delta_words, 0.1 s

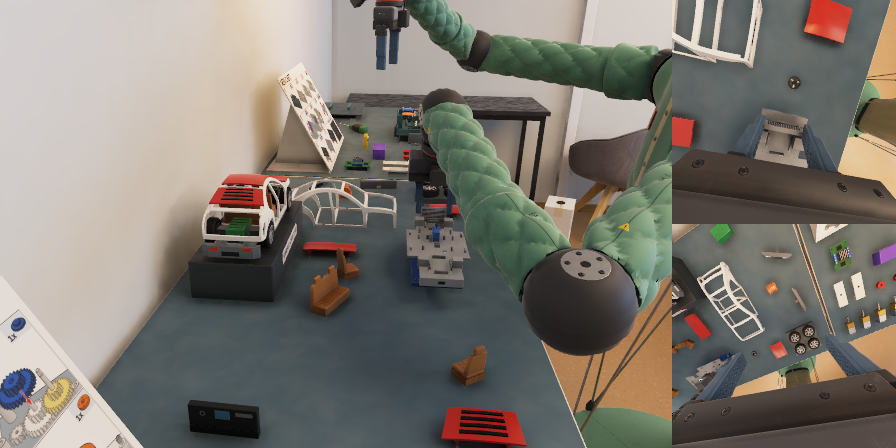R 121 149 1380, 0 100 0, 32 0 95, 110. L 202 402 1085, 3 97 25, 100 -1 -9, 51. Camera 1336, 0 38 93, 100 -1 0

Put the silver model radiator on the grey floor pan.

R right 0 tipaway 0 L down 2 tipaway 0 close 10
